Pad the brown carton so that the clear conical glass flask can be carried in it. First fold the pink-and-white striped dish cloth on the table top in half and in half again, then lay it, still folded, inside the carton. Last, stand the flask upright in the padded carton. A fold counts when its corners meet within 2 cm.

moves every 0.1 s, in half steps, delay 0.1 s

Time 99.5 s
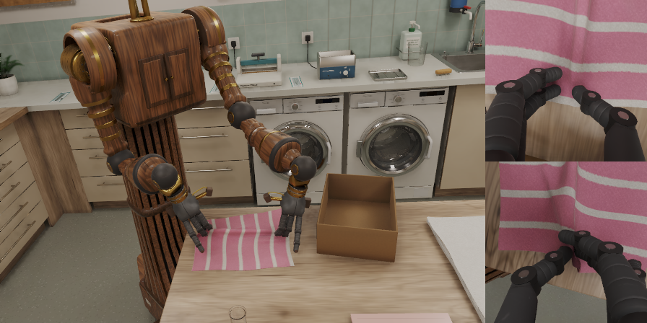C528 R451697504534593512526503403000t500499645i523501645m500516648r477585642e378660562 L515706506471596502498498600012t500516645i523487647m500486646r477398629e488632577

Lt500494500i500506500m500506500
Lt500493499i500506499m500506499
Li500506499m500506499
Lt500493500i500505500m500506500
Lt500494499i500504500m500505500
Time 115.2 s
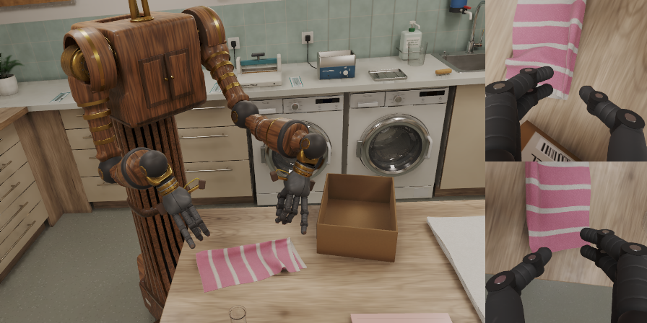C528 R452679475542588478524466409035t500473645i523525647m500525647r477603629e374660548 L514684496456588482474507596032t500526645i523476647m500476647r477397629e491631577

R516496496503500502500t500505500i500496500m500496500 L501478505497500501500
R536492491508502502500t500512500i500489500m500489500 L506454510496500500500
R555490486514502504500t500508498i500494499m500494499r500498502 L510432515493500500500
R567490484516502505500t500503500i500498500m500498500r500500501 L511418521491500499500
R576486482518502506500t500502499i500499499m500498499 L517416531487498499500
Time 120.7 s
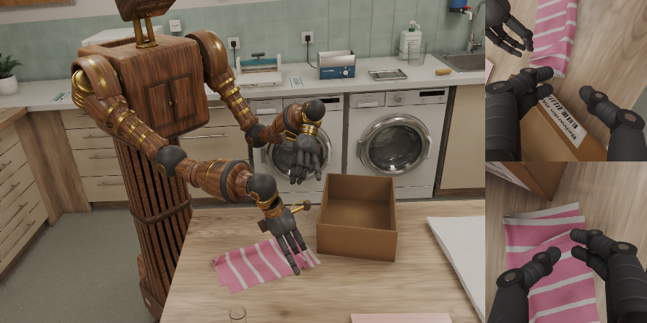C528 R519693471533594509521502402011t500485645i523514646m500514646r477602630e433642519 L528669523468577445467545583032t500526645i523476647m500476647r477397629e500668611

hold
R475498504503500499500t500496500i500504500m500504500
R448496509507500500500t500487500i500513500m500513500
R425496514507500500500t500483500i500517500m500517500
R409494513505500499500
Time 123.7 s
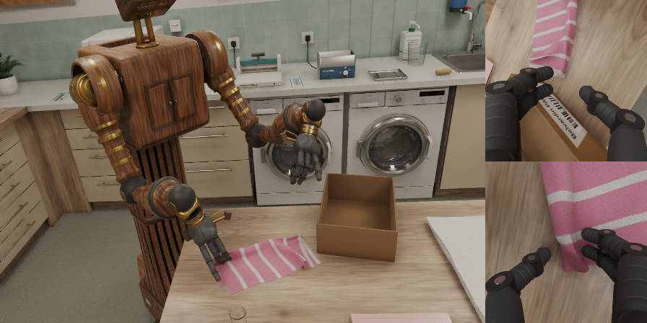C528 R464704480533594506524498403033t500473645i523525647m500525647r477603629e392677539 L528669523468577445467545583032t500526645i523476647m500476647r477397629e500668611

R500498504497500498500t500505500i500494500m500494500
R500498504494500499500t500505500i500495500m500494500
R500500504494500499500t500505500i500495500m500494500
R499500506494500499500t500505500i500494500m500494500
R499500506494500499500t500505500i500494500m500494500
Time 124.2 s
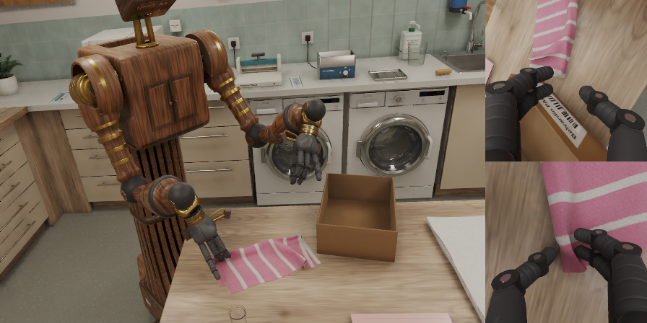C528 R464704481535594502524493403018t500481645i523517647m500516647r477603629e391678542 L528669523468577445467545583032t500526645i523476647m500476647r477397629e500668611

R499500506494500499500t500505500i500494500m500494500
R498498503494500499500t500505500i500494500m500494500
R498500503494500499500t500505500i500494500m500494500
Rt500505500i500494500m500494500
Rt500505500i500494500m500494500
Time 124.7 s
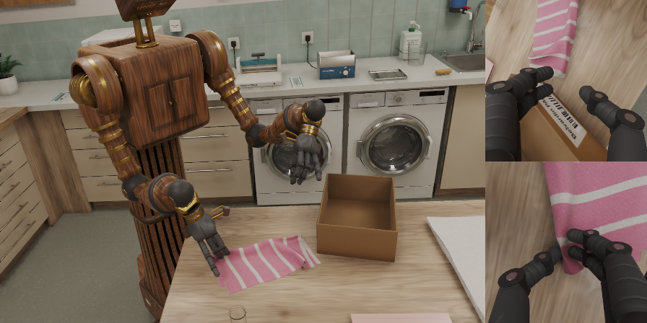C528 R464704482536593497524488404004t500486645i523510647m500509647r477603629e391678546 L528669523468577445467545583032t500526645i523476647m500476647r477397629e500668611

Rt500505500i500494500m500494500
Rt500506500i500494500m500493499
Rt500507499
Rt500506497i500497498m500492496
Rt500511495i500494497m500488495r500497503
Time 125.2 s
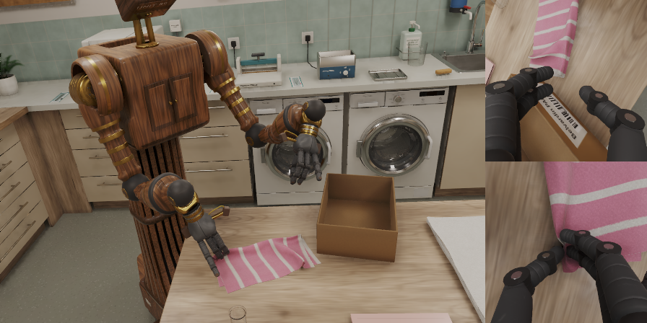C528 R464704482536593497524488404000t500489647i523501647m500507649r477603629e391678546 L528669523468577445467545583032t500526645i523476647m500476647r477397629e500668611

Rt500515493i500491496m500484493r500493506
Rr500492506
Rr500493506
R499498502r500494505
Ri500499499r500493504
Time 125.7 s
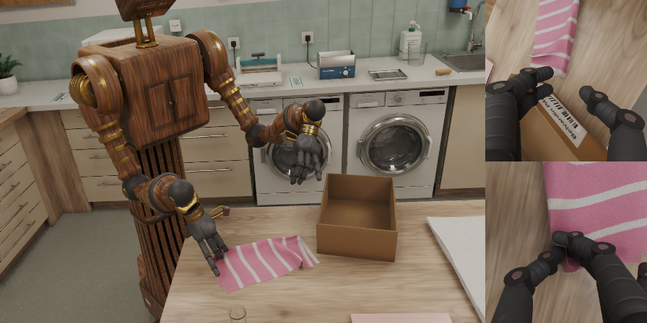C528 R464704482536593497524488404000t500490646i523493643m500507649r477595636e391678546 L528669523468577445467545583032t500526645i523476647m500476647r477397629e500668611

hold
R500500500r500497502
hold
hold
hold
R487492502
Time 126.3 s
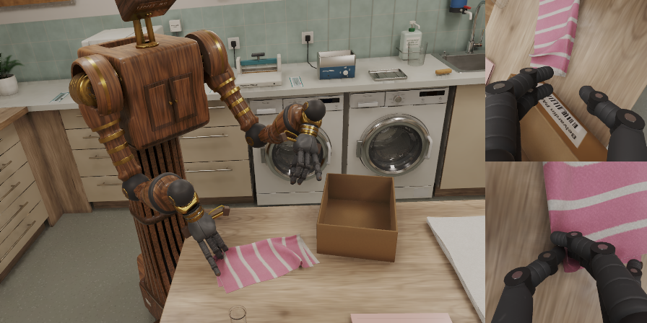C528 R464704482536593497524488404000t500490646i523492642m500508649r477586642e391678546 L528669523468577445467545583032t500526645i523476647m500476647r477397629e500668611

R473486503
R464490502
R461496503
R461498503
R460500502
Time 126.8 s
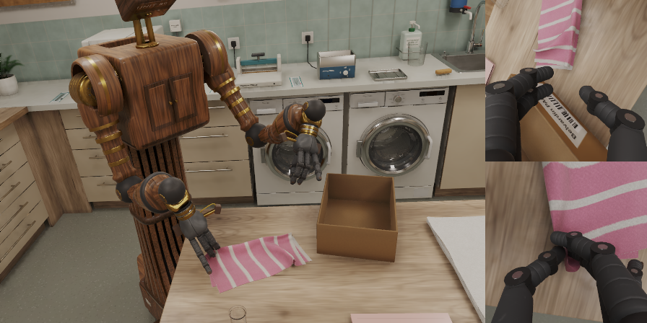C528 R456702483536593497524487404000t500491646i523492642m500508649r477586642e382680545 L528669523468577445467545583032t500526645i523476647m500476647r477397629e500668611

R460500502
R461500503
R464500502
R469498501
R483498501
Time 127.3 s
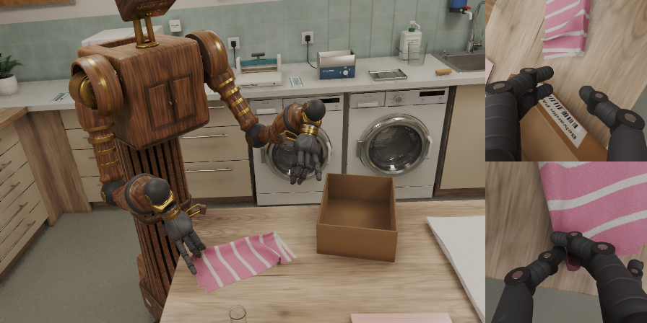C528 R445702483536593497524488404000t500491646i523492642m500508649r477587642e369681543 L528669523468577445467545583032t500526645i523476647m500476647r477397629e500668611

hold
hold
hold
hold
hold
